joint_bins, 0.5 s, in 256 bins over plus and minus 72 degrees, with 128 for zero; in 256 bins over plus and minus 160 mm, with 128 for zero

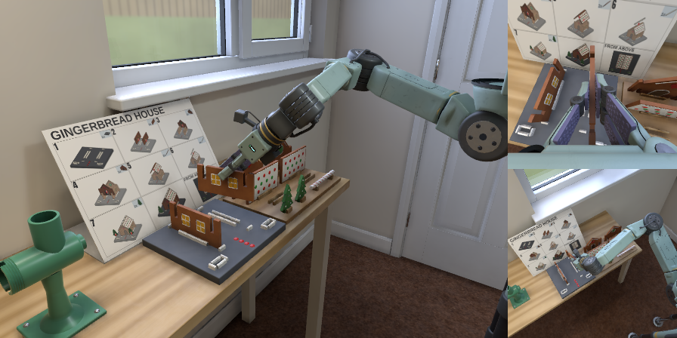R joints 15 106 -89 117 -121 83 92, 698 347 144, 68 18 -71, 26 -97 0, 7. Torso joints 615. Base. Camera 154 910 475, 59 -72 -38, -77 -63 0

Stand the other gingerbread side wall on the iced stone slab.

116 123 119 120 124 139 146 10 128 128 128 128
